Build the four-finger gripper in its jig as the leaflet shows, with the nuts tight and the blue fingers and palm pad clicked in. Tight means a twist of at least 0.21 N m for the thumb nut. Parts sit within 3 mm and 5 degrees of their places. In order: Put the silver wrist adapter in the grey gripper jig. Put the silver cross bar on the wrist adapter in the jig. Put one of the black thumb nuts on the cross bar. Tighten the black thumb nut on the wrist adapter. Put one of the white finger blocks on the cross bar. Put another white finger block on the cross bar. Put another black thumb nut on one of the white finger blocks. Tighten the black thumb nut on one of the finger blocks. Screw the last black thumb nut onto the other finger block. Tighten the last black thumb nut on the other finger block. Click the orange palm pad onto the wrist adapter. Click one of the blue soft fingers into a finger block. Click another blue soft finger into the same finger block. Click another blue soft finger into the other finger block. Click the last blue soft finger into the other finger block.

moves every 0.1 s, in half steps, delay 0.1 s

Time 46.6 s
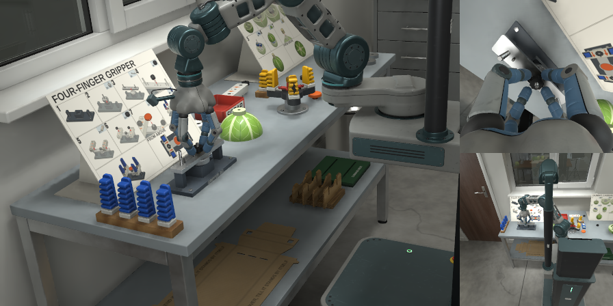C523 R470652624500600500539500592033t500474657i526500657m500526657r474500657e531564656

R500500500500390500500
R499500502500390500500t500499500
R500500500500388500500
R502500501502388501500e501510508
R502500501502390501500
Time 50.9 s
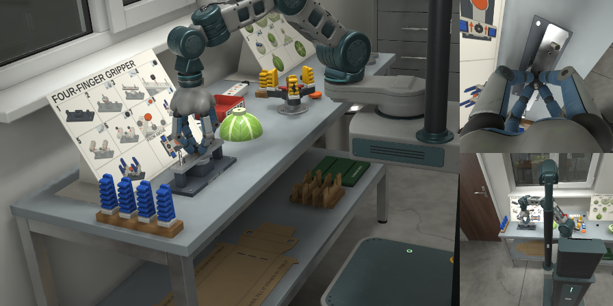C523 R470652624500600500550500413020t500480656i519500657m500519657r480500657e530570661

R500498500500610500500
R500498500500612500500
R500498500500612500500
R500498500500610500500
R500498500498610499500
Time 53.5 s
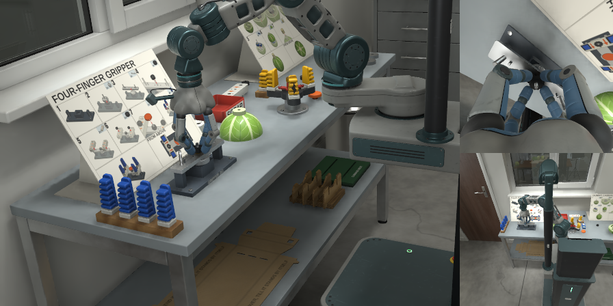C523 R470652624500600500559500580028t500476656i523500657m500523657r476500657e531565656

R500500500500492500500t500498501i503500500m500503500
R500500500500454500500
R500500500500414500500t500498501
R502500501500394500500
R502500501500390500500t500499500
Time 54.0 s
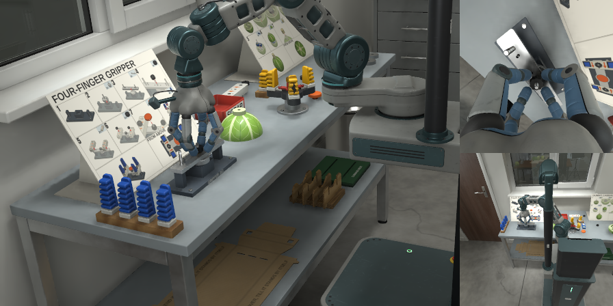C523 R470652624500600500521500598033t500474657i526500657m500526657r473500657e531565657

R500500500500388500500
R500500500500390500500t500499500
R500500500500390500500
R500500500500390500500
R500500500500390500500
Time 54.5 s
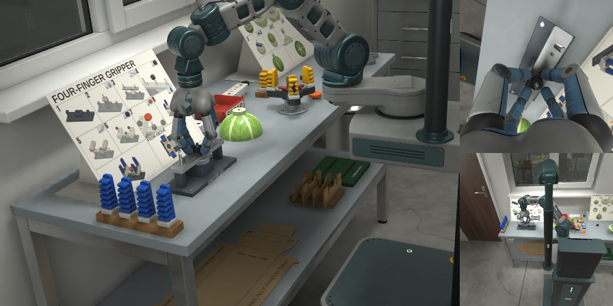C523 R470652624500600500434500575034t500473657i526500657m500526657r473500657e531567658

R500500500500390500500
R502498501500390500500e498510509
R502500501500390500500
R500500500500390500500
R500500500502390501500
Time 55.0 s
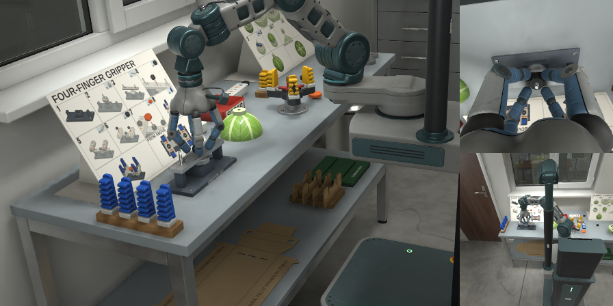C523 R470652624500600500401500483034t500473657i526500657m500526657r473500657e530568660

R500500500502390501500
R500498500500390500500
R500500500501388498500
R500500500500390500500
R500500500500390500500
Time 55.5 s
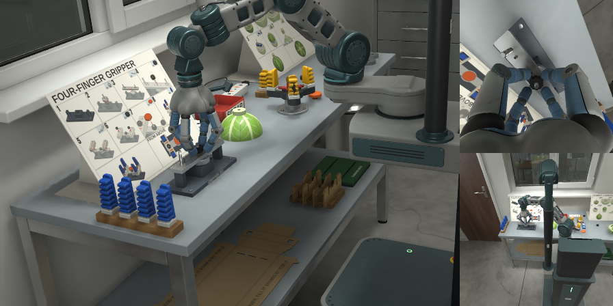C523 R470652624500600500474500404034t500473657i526500657m500526657r473500657e530569660

R500500500502390501500
R500500500502390501500e502510504
R500498500500390500500
R502500501500390500500
R501502498500390500500
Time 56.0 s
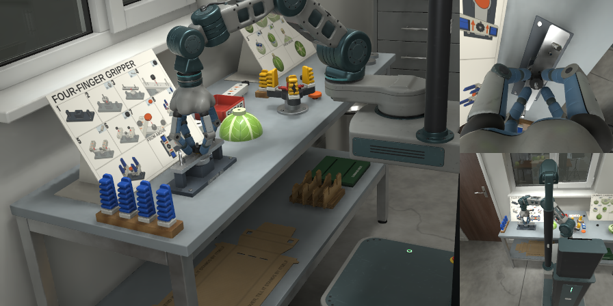C523 R470652624500600500568500427034t500473657i526500657m500526657r473500657e530571661

R500500500500390500500
R499498502500396500500t500504500i496500500m500496500r505500500
R500498500499434502500
R500500500t500504500m500496500r505500500
Rt500504500i496500500m500496500r505500500
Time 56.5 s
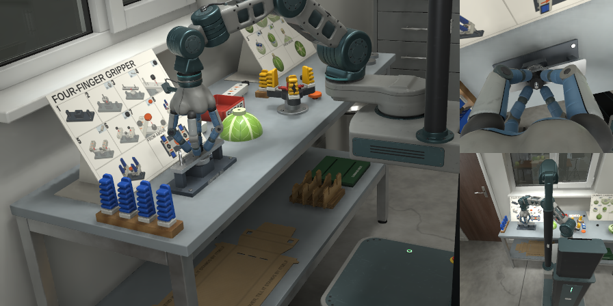C523 R470652624500600500600500499028t500476657i523500657m500523657r477500657e530572662

R500500500500500500500t500504500i496500500m500496500r501500500
Rt500501500i501500500m500500501
Rt500510495i484500492m500484492r518500491
Rt500520488i470500481m500469481r533500480
Rt500524485i464500476m500463474r538500474
Rm500465475r536500475
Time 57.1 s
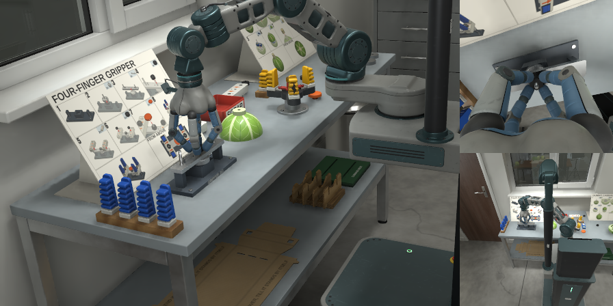C523 R470652624500600500600500499021t500480656i520500656m500520657r480500657e530572662

Ri466500477
Rt500518490i472500483m500471482r530500481
hold
R500498500500508500500
R500498500500546500500
R500498500500586500500
R500498500500606500500t500519489i470500481m500469480r532500479e503498500
R500498500500610500500t500522487i466500477m500465476r536500475
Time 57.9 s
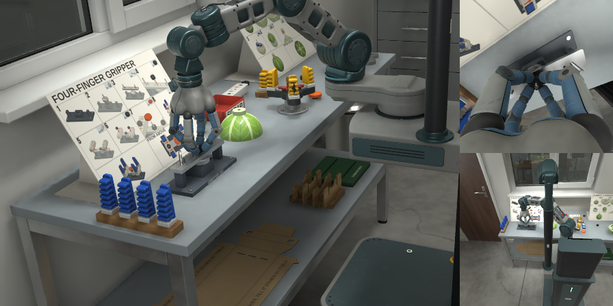C523 R470652624500600499594500467021t500480656i520500656m500520657r480500657e530571662

R500498500500610500500t500525485i463500473m500462472r539500471
R500498500501610498500t500526484i461500471m500460470r540500469
R500498500500610500500
R500498500500612500500
R500498500500612500500
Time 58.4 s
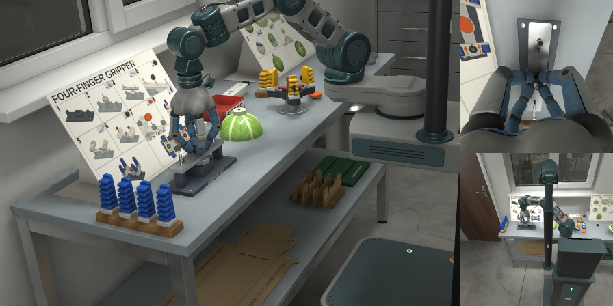C523 R470652624500600500521500402020t500481656i520500656m500520656r481500657e530570661

R500498500498610499500
R500498500498610499500e499500502
R500498500500610500500
R500498500500610500500
R500498500500610500500
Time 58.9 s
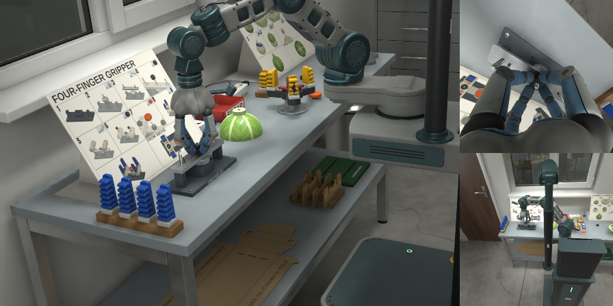C523 R470652624500600500427500431020t500481656i520500656m500520656r481500657e530569660

R500498500500610500500
R500498500500610500500
R500498500498610499500
R500498500497610500500
R500498500499610502500e502498501
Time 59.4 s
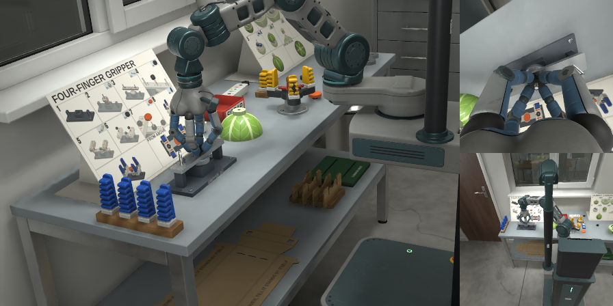C523 R470652624501600500403500526020t500481656i520500656m500520656r481500657e530568659

R500498500500610500500
R500498500500610500500
R500498500500612500500
R500498500500610500500
R500498500500610500500
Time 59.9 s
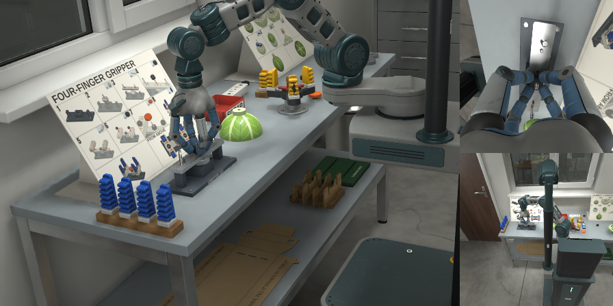C523 R470653624500600500472500596020t500481656i520500656m500520656r481500657e530566658

R500498500499610502500
R500498500499604502500t500519489i469500480m500468479r532500479
R500498500500566500500t500507497i489500495m500488495r512500495
Rt500499500i501500500m500501500r499500500
Rt500497500i503500500m500503500r497500500
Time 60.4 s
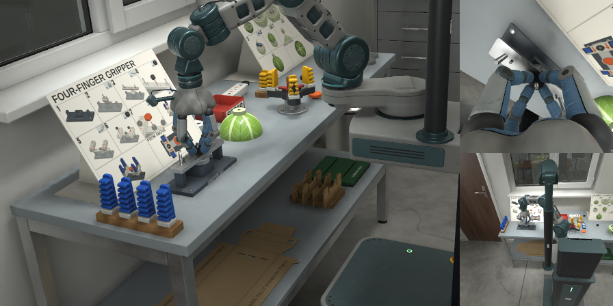C523 R470653624500600500557500582021t500480656i520500656m500520657r480500657e531565656

Rt500497499i503500499m500503499r497500499
hold
Rt500499500i501500500
Rt500499501i501500501m500502500r497500500
R502500501500494500500t500498501i502500501m500502501r497500501
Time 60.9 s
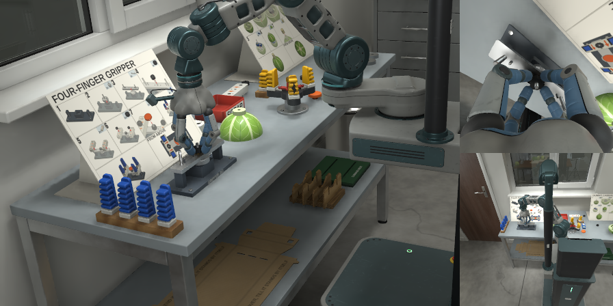C523 R470652624500600500558500582029t500476656i524500656m500524656r477500656e531565656

R500500500500456500500t500498501i502500501m500502501
R500500500500414500500t500498501i502500501
R499500502500392500500
R500500500500388500500m500501500r499500500
R500500500500390500500t500499500i501500500e498510511
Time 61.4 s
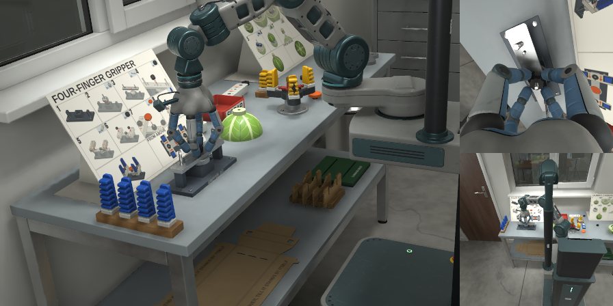C523 R470652624500600500498500600033t500474657i526500657m500526657r474500657e531565657

R500500500500390500500
R500498503500390500500
R500500500500390500500
R500500500500390500500
R500500500500388500500
